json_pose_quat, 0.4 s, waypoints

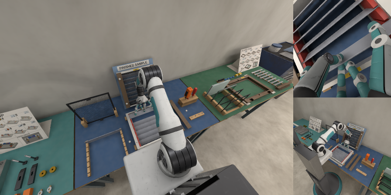R 536 -47 73, -52 5 -85, 85 -2 -53, 0, tips 0 -7 146, 89 -29 145, 4 5 149, -7 6 146, -89 -29 145. Base. Camera 15 156 922, 59 -26 -77, -40 -92 0
{"arm": {"position": [0.536, -0.047, 0.073], "rotation": [0.210, -0.692, -0.668, 0.176], "gripper": 0.000, "thumb": [0.000, -0.007, 0.146], "index": [0.089, -0.029, 0.145], "middle": [0.004, 0.005, 0.149], "ring": [-0.007, 0.006, 0.146], "little": [-0.089, -0.029, 0.145]}, "base": [0.000, 0.000, 0.000]}

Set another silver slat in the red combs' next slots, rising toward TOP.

{"arm": {"position": [0.531, -0.048, 0.068], "rotation": [0.210, -0.692, -0.668, 0.177], "gripper": 0.011, "thumb": [-0.002, 0.010, 0.134], "middle": [-0.011, -0.020, 0.128], "ring": [0.003, -0.007, 0.136]}}
